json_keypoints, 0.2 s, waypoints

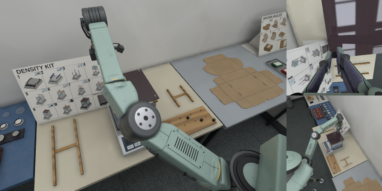R 828 -104 1089, 0 0 -100, -76 65 0, 12. Base. Camera 426 235 1542, 34 -55 -76, -84 -54 1
{"arm": {"points": [827.8, -103.8, 1208.7, 839.8, -114.4, 1088.7, 815.3, -93.3, 1088.7]}, "base": [0.0, 0.0, 0.000]}

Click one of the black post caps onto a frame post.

{"arm": {"points": [828.0, -103.8, 1208.7, 835.2, -110.4, 1088.7, 820.0, -97.3, 1088.7]}}
